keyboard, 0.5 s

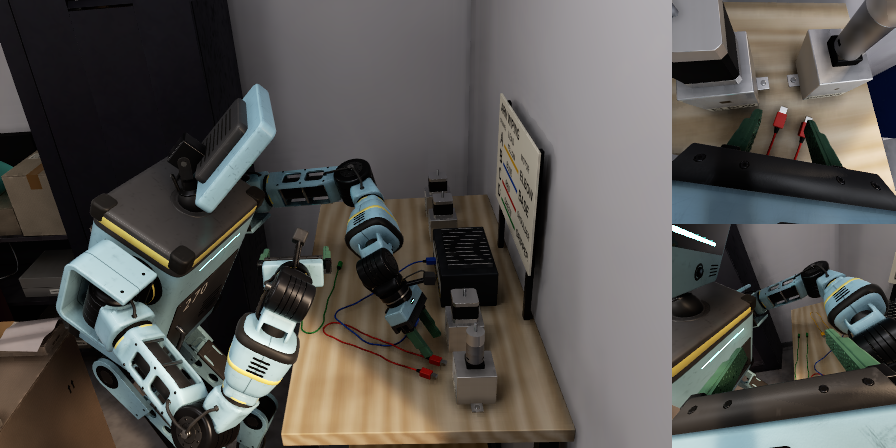R -134 626 1037, -3 19 98, 100 5 2, 110. L 136 877 1038, 51 83 -22, -40 0 -92, 60. Base. Camera 938, -4 48 88, 100 8 0

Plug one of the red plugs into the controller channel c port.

L> d1 f4 s1 q1 x20
